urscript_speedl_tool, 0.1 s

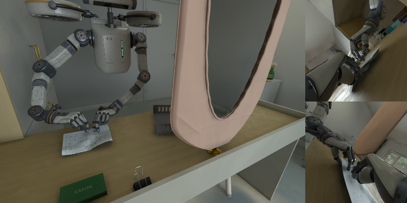R -318 390 612, 61 79 1, 79 -61 0, 0, tips 15 41 124, 23 50 125, 6 50 125, -10 41 61, -21 40 55. L -273 411 640, -6 65 -76, 26 74 62, 5, tips 15 -36 124, 23 -58 125, 6 -54 125, -10 -41 60, -22 -40 55. Camera 438, 1 36 93, 100 -2 0

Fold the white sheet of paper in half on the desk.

speedl(in_tool([0.004, -0.023, 0.041, 0.00, 0.00, 0.00]), a=5) # right
rq_move(255) # right
set_thumb([0.000, 0.000, 0.000]) # right
set_index([0.000, 0.000, 0.000]) # right
set_middle([0.000, 0.000, 0.000]) # right
set_ring([0.000, 0.000, 0.000]) # right
set_little([0.000, 0.000, 0.000]) # right
speedl(in_tool([0.000, 0.000, 0.000, 0.00, 0.00, 0.00]), a=5) # left
rq_move(244) # left
set_thumb([0.000, 0.000, 0.000]) # left
set_index([0.000, 0.000, 0.000]) # left
set_middle([0.000, 0.000, 0.000]) # left
set_ring([0.000, 0.000, 0.000]) # left
set_little([0.003, -0.001, 0.010]) # left
